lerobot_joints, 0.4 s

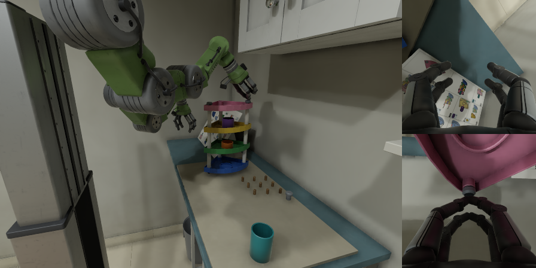R joints -50 37 45 37 119 105 95, 610 243 383, 67 6 -74, -8 100 1, 0, tips 18 -4 146, 18 5 146, -18 5 146, -18 -4 146. L joints 51 -6 37 91 126 143 25, 356 527 168, 16 14 -98, -66 75 0, 66, tips 18 41 147, 18 -41 147, -18 -41 147, -18 41 147. Torso joints 848. Base. Camera 147 -586 478, 25 92 -29, 96 -26 0
{"right_j1.pos": -49.5, "right_j2.pos": 37.1, "right_j3.pos": 45.2, "right_j4.pos": 36.8, "right_j5.pos": 119.0, "right_j6.pos": 104.9, "right_j7.pos": 95.2, "right_grip.pos": 0, "right_thumb_x.pos": 18.1, "right_thumb_y.pos": -4.2, "right_thumb_z.pos": 145.7, "right_index_x.pos": 18.4, "right_index_y.pos": 4.6, "right_index_z.pos": 145.5, "right_middle_x.pos": -18.4, "right_middle_y.pos": 4.6, "right_middle_z.pos": 145.5, "right_ring_x.pos": -18.4, "right_ring_y.pos": -4.3, "right_ring_z.pos": 145.6, "left_j1.pos": 51.1, "left_j2.pos": -6.1, "left_j3.pos": 37.2, "left_j4.pos": 91.4, "left_j5.pos": 125.7, "left_j6.pos": 143.3, "left_j7.pos": 24.8, "left_grip.pos": 52, "left_thumb_x.pos": 18.5, "left_thumb_y.pos": 41.3, "left_thumb_z.pos": 146.7, "left_index_x.pos": 18.4, "left_index_y.pos": -40.9, "left_index_z.pos": 146.6, "left_middle_x.pos": -18.4, "left_middle_y.pos": -40.9, "left_middle_z.pos": 146.7, "left_ring_x.pos": -18.4, "left_ring_y.pos": 40.6, "left_ring_z.pos": 146.7, "t1.pos": 847.6, "forward.pos": 0.0, "left.pos": 0.0, "turn_left.pos": 0.0}

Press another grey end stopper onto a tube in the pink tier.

{"right_j1.pos": -49.5, "right_j2.pos": 37.5, "right_j3.pos": 44.8, "right_j4.pos": 36.6, "right_j5.pos": 119.0, "right_j6.pos": 104.7, "right_j7.pos": 95.4, "right_grip.pos": 0, "right_thumb_x.pos": 18.4, "right_thumb_y.pos": 27.7, "right_thumb_z.pos": 122.5, "right_index_x.pos": 18.4, "right_index_y.pos": -38.9, "right_index_z.pos": 108.9, "right_middle_x.pos": -18.4, "right_middle_y.pos": -37.7, "right_middle_z.pos": 109.1, "right_ring_x.pos": -18.4, "right_ring_y.pos": 38.8, "right_ring_z.pos": 109.2, "left_j1.pos": 51.0, "left_j2.pos": -5.9, "left_j3.pos": 37.1, "left_j4.pos": 91.2, "left_j5.pos": 125.7, "left_j6.pos": 143.3, "left_j7.pos": 24.9, "left_grip.pos": 52, "left_thumb_x.pos": 18.5, "left_thumb_y.pos": 41.1, "left_thumb_z.pos": 146.7, "left_index_x.pos": 18.4, "left_index_y.pos": -40.9, "left_index_z.pos": 146.9, "left_middle_x.pos": -18.4, "left_middle_y.pos": -41.3, "left_middle_z.pos": 146.8, "left_ring_x.pos": -18.4, "left_ring_y.pos": 41.0, "left_ring_z.pos": 146.7, "t1.pos": 847.2, "forward.pos": 0.1, "left.pos": -0.1, "turn_left.pos": 0.0}
